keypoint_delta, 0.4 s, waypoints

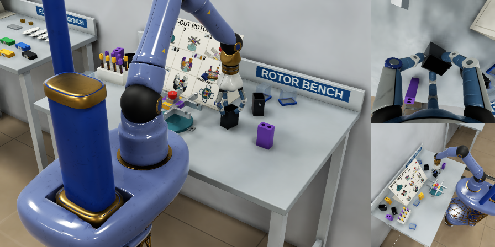R 150 867 1480, 0 100 1, 75 -1 66, 42, tips 0 -29 146, 25 14 146, -26 14 146. Base. Camera 943, 0 53 85, 100 1 0

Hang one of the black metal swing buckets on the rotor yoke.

R485442510509500514493500487t500509496i486494495m513494495 B500500500
